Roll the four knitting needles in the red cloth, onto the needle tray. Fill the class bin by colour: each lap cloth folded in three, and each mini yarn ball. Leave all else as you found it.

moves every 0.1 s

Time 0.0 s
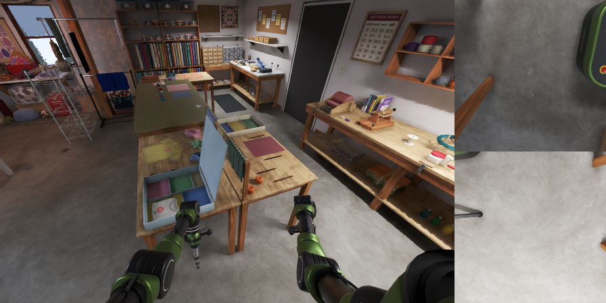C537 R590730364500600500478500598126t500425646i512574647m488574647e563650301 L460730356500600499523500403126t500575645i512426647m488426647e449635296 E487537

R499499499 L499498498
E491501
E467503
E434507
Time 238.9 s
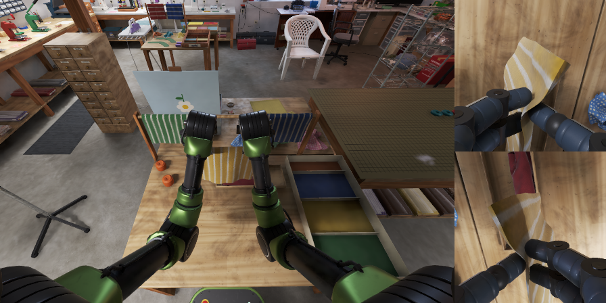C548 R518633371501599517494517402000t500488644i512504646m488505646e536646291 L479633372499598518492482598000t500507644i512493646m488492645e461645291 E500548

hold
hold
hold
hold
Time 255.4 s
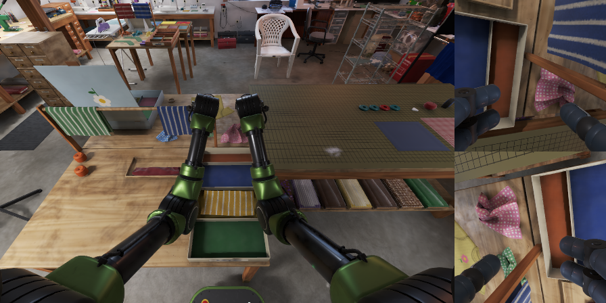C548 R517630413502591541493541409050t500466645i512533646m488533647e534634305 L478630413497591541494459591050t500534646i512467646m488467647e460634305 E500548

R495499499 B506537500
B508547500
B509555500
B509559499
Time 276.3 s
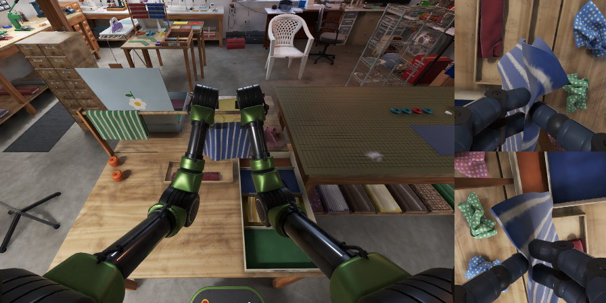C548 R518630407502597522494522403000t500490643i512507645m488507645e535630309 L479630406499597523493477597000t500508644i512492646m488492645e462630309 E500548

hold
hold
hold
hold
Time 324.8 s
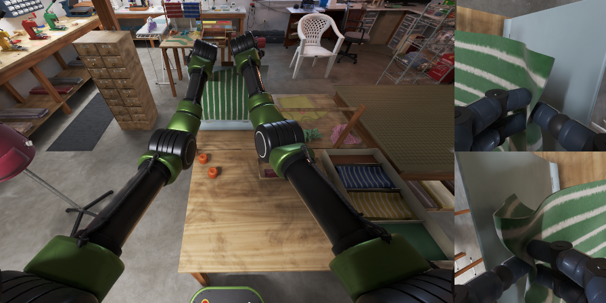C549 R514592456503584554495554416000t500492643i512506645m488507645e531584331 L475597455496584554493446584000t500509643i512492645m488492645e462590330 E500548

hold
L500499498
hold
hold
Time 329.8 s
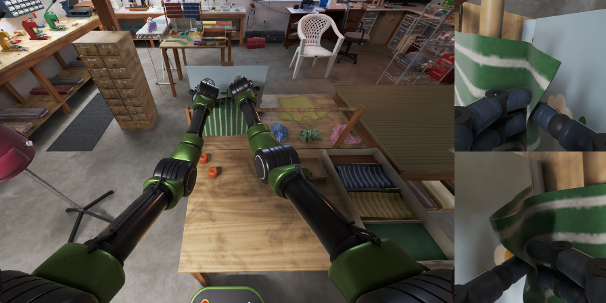C549 R514628456503584555495555416000t500492643i512506645m488507645e532601326 L475629450496584555493445583000t500509643i512492645m488492645e461611322 E500548

R500491498t500498501i500503501m500503501 L500488509t500502500i500498500m500498500
R501489496500499500500t500493502i500508501m500508501 L499485511500502500500t500507502i500493501m500493501
R502490494t500491502i500511501m500510501 L498488508t500509502i500491501m500492501
R502494494500499500500t500492501m500508501 L498492504m500493501
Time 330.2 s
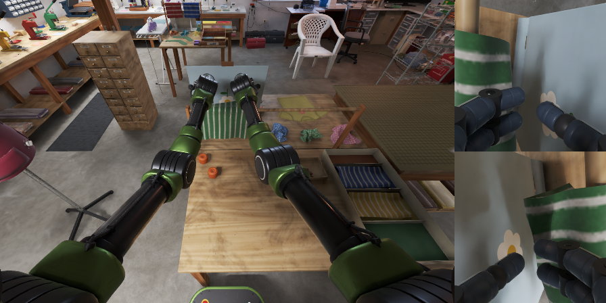C549 R514626455503584554496555416012t500485645i512513646m488514646e533602326 L475626454497584554495445584013t500515645i512486646m488486646e461606325 E500548

R502496495
hold
hold
hold
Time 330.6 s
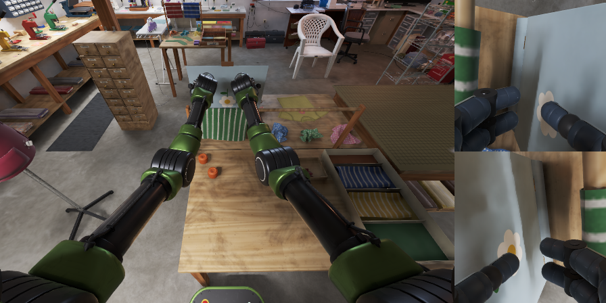C549 R515625455502584555496555416018t500482645i512517646m488517647e533603326 L475625455497584554495445584018t500518645i512483646m488483646e461604325 E500548

Rt500498500i500502500m500502500 Lt500502500i500498500m500498500
Rt500490500i500511500m500511500 Lt500510500i500490500m500490500
Rt500484500i500516500m500516500 Lt500516500i500484500m500484500
hold
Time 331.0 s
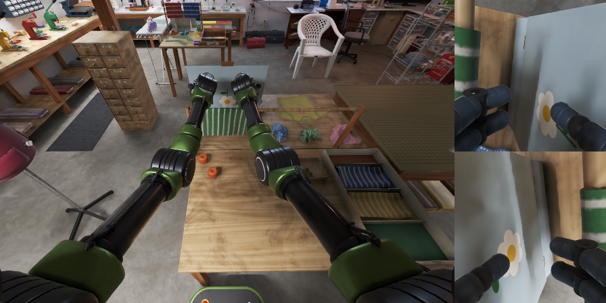C549 R515625455502584555496555416040t500471645i512528647m488527647e533603326 L475625455497584555495445584039t500529646i512473647m488473647e461604325 E500548

hold
hold
hold
hold
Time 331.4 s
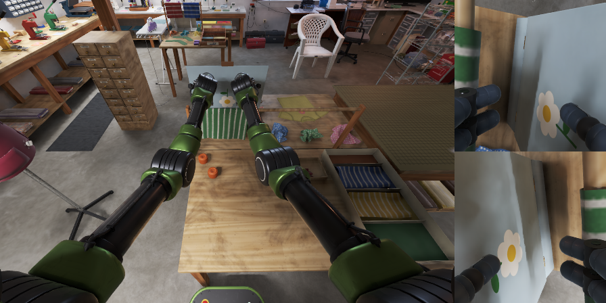C549 R515625455502584555496555416050t500466645i512533647m488533647e533603326 L475625455497584555495445584050t500534645i512467647m488467647e461604325 E500548

hold
hold
hold
hold
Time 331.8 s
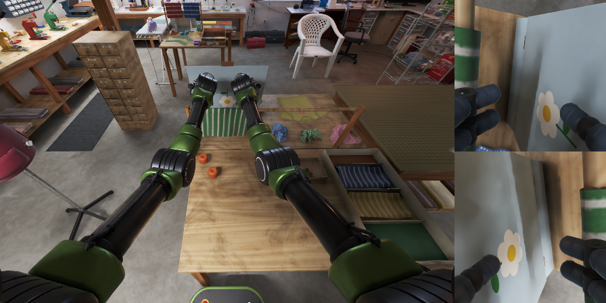C549 R515625455502584555496555416050t500466645i512533647m488533647e533603326 L475625455497584555495445584050t500534645i512467647m488467647e461604325 E500548

hold
hold
hold
hold
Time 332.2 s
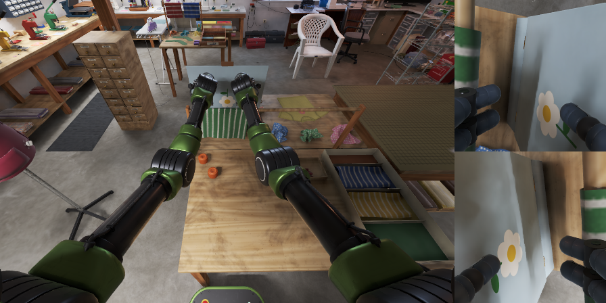C549 R515625455502584555496555416050t500466645i512533647m488533647e533603326 L475625455497584555495445584050t500534645i512467647m488467647e461604325 E500548

hold
hold
hold
hold
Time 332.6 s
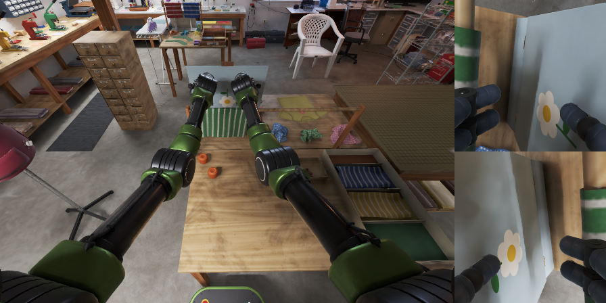C549 R515625455502584555496555416050t500466645i512533647m488533647e533603326 L475625455497584555495445584050t500534645i512467647m488467647e461604325 E500548

hold
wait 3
R499504496 L498504496
R497508494 L497509495
R497511494 L497512495
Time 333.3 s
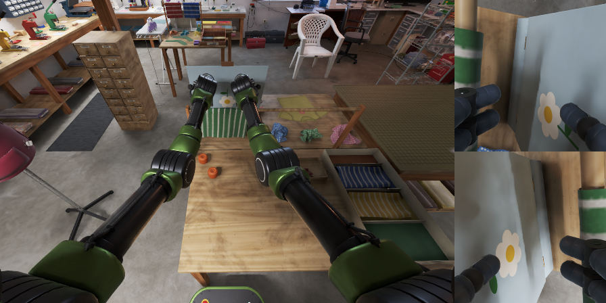C549 R514626454502584554496555416050t500466645i512533647m488533647e533604325 L474626454497584555495445584050t500534645i512467647m488467647e460606325 E500548

R498510495 L498510496
R500507496 L499507496
R500504496 L499504496
R501500494 L500500494
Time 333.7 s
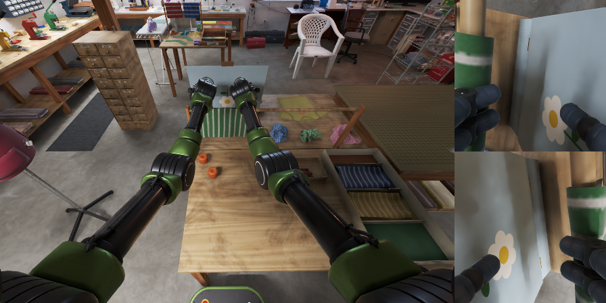C549 R514629454502584555496555416050t500466645i512533646m488533647e533606324 L474629454497584555495445584050t500534645i512467647m488467647e460608324 E500548

R501498492 L500497491
R500498490 L500496489
R500499490 L500498489
R500499490 L500499490
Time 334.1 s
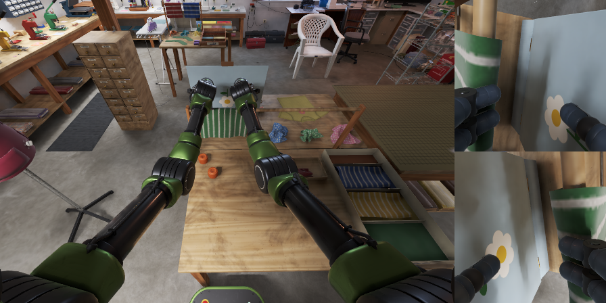C549 R514629451502584555496555416049t500466645i512532646m488532646e533609323 L474629451497584555495445584050t500534645i512467646m488467646e460611322 E500548

R500501490 L500501490
R501502491i500502500m500502500 L500502491
R501503491 L500504491
R501505492 L500504492
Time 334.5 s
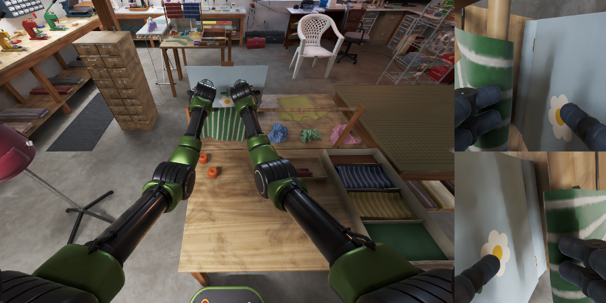C548 R514629449502584555496555416049t500466645i512532646m488531646e533612321 L474629449497584555495445583049t500534645i512468646m488468646e460614321 E500548

R500506493i500502501m500503501 L500506493
R500507495i500501501m500504501 L500506494
R500507496i500499500m500503501 L500507496m500498501
R500507496i500499500m500501500 L500506496
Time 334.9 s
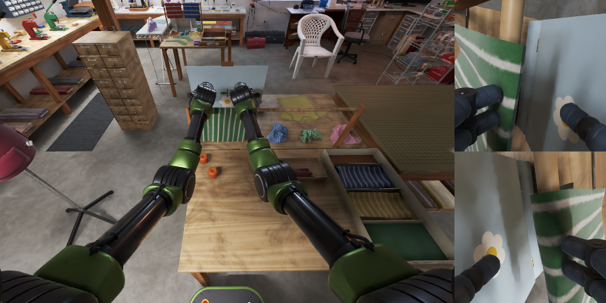C548 R514632447502584554496555416052t500466645i512534647m488534647e533615320 L474632447497584554495445584050t500534645i512467646m488467646e460617319 E500548

R500507496m500499500 L501507497
R500506497 L501506498
R501506499 L501506499m500501500
R501506500m500499500 L500506500
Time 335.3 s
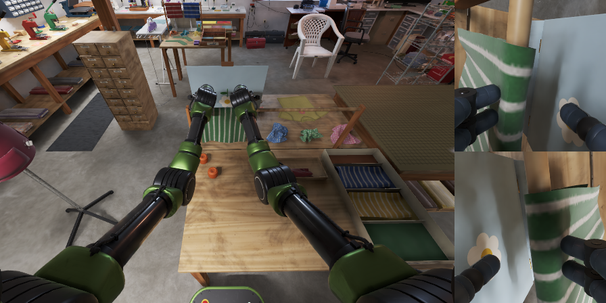C548 R514635447502584555496555416051t500466645i512533647m488534647e533616319 L474634446497584555495445584051t500534645i512467646m488466647e460618318 E500548

R501507501 L500507501
R500505502 L499506502
R500505503 L499505503
R500503504 L499503504
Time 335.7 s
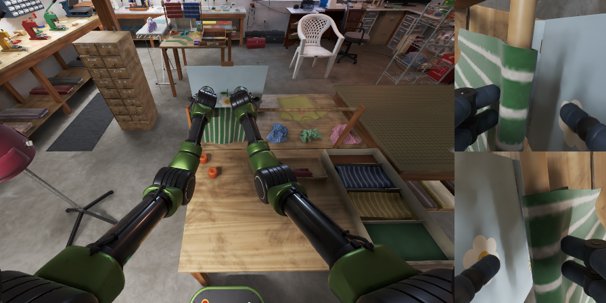C548 R514637448502584554496554416051t500466645i512533647m488534647e533616319 L474637448497584555495445584050t500534645i512467646m488466647e460617319 E500548

R500502504 L500503504
R500502503 L500502504
R501501502 L500502504
R501501502 L500501504
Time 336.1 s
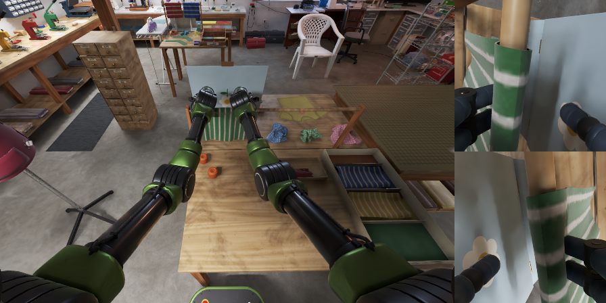C548 R514638449503584554496554416051t500466645i512533647m488534647e533614321 L474638449497584555495445584050t500534645i512467646m488466647e460615320 E500548

L500501503
R500502498 L500502500
R500504495 L500504496
R500504491 L500504490
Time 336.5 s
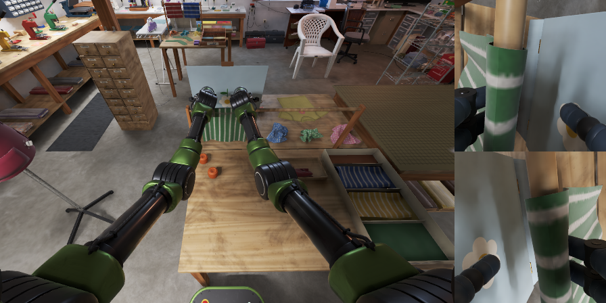C549 R514639450502584555496555416051t500466645i512533647m488534647e533614321 L474639450497584555495445584050t500534645i512467646m488466647e460615320 E500548

R500502489 L500502486
L500500488
R500500494 L500499492
hold
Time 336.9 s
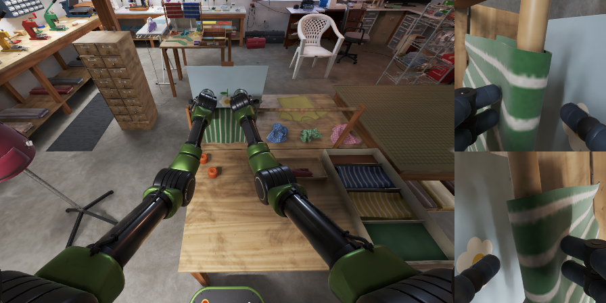C548 R514640448502584555496555416051t500466645i512533647m488534647e533617319 L474640447497584555495445584050t500534645i512467646m488467647e459619318 E500548

hold
hold
hold
hold
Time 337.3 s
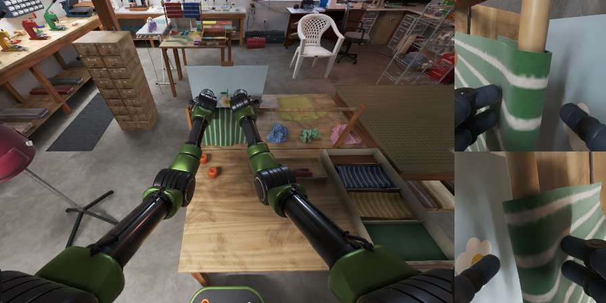C549 R514640447502584555496555416051t500466645i512533647m488534647e533617319 L474640447497584555495445584050t500534645i512467646m488467647e459619318 E500548

hold
R501498499
hold
hold
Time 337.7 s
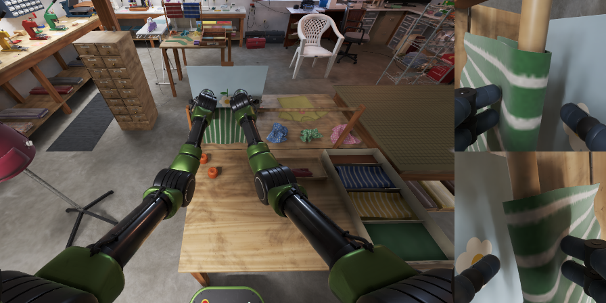C548 R514640448502584555496555416051t500466645i512533647m488534647e533617319 L474640447497584555495445584050t500534645i512467646m488467647e459619318 E500548

hold
hold
hold
hold
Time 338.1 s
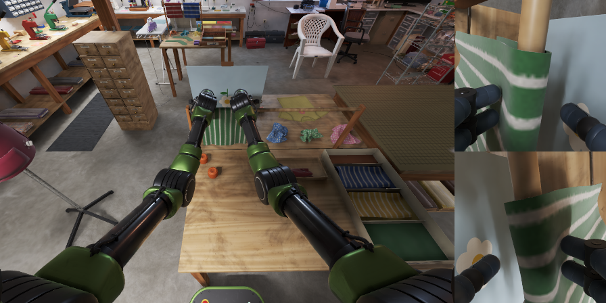C548 R514640448502584555496555416051t500466645i512533647m488534647e533617319 L474640447497584555495445584050t500534645i512467646m488467647e459619318 E500548

hold
hold
hold
hold
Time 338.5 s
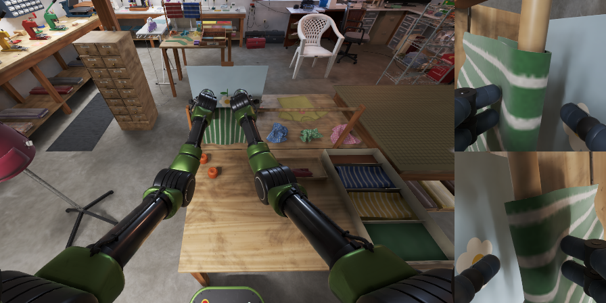C548 R514640448502584555496555416051t500466645i512533647m488534647e533617319 L474640447497584555495445584050t500534645i512467646m488467647e459619318 E500548

hold
hold
hold
hold
